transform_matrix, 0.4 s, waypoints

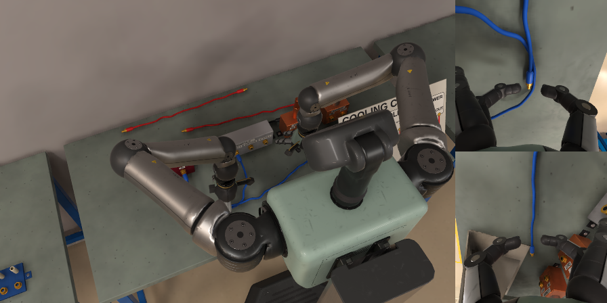R 427 -149 92, 2 -5 -100, 91 42 0, 30, tips 0 -25 129, 23 103 129, 0 22 130, -23 103 129. L 381 171 46, 1 5 -100, -98 20 0, 30, tips 0 25 129, 23 -103 129, 0 -23 131, -23 -102 129. Base. Camera -241 353 1372, 52 -17 -84, -37 -93 -4
right matrix: -0.424 0.905 0.021 0.427 0.904 0.425 -0.048 -0.149 -0.053 -0.001 -0.999 0.092; gripper: 0.030; thumb: 0.000 -0.025 0.129; index: 0.023 0.103 0.129; middle: 0.000 0.022 0.130; ring: -0.023 0.103 0.129
left matrix: -0.197 -0.980 0.005 0.381 -0.979 0.197 0.049 0.171 -0.049 0.005 -0.999 0.046; gripper: 0.030; thumb: 0.000 0.025 0.129; index: 0.023 -0.103 0.129; middle: 0.000 -0.023 0.131; ring: -0.023 -0.102 0.129
base: 0.000 0.000 0.000

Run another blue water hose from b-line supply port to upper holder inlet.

right matrix: -0.426 0.905 0.021 0.427 0.903 0.426 -0.048 -0.149 -0.053 -0.001 -0.999 0.092; gripper: 0.029; index: 0.023 0.103 0.128; middle: 0.000 0.023 0.130; ring: -0.023 0.103 0.128
left matrix: -0.210 -0.978 0.012 0.384 -0.977 0.210 0.035 0.171 -0.037 -0.005 -0.999 0.025; thumb: 0.000 0.024 0.129; index: 0.023 -0.104 0.128; middle: 0.000 -0.024 0.131; ring: -0.023 -0.102 0.130
